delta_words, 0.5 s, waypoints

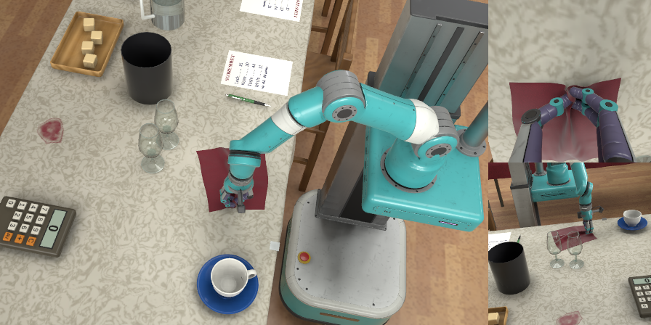R 78 1238 681, -3 100 0, -99 -3 -11, 0, tips 0 -3 117, 10 6 120, -10 6 120. Camera 1249, 7 84 54, 100 -8 0

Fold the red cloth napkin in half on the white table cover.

R up 7 tipnear 3 cw 1 tipleft 1t500510497i500491498m500491498
